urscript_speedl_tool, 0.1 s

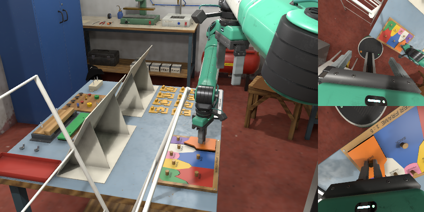R 180 696 1070, 0 100 -1, -56 -1 -83, 13. L 175 263 722, 0 100 0, -13 0 99, 110. Base. Camera 735, 0 45 89, 100 0 0

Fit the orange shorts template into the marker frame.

speedl(in_tool([0.006, 0.000, 0.017, 0.00, 0.00, 0.00]), a=5) # right
rq_move(254) # right
speedl(in_tool([0.000, 0.000, 0.000, 0.00, 0.00, 0.00]), a=5) # left
rq_move(0) # left
set_base([0.000, 0.000, 0.00])
